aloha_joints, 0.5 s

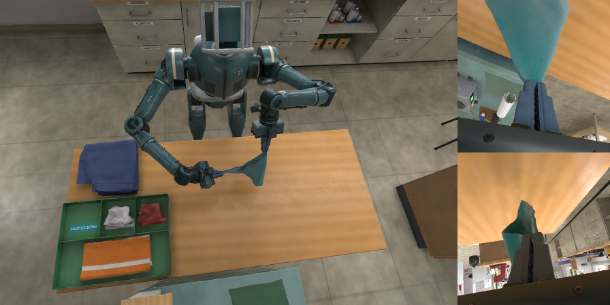R joints 78 35 -78 78 -55 71 -68, 510 -51 220, -18 74 -65, -97 -24 0, 2. L joints 113 32 -76 99 -92 102 77, 489 116 439, 47 0 -88, -17 98 -9, 2. Torso joints 414. Base. Camera 854 -139 1323, -37 12 -92, 11 99 8
[1.977, 0.554, -1.319, 1.720, -1.613, 1.786, 1.346, 0.02, 1.369, 0.609, -1.355, 1.364, -0.965, 1.245, -1.191, 0.02, 0.414, 0.000, 0.000, 0.000]

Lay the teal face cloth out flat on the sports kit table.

[1.975, 0.561, -1.340, 1.713, -1.601, 1.771, 1.503, 0.00, 1.554, 0.737, -1.415, 1.561, -1.151, 1.267, -0.955, 0.00, 0.414, 0.000, 0.000, 0.000]
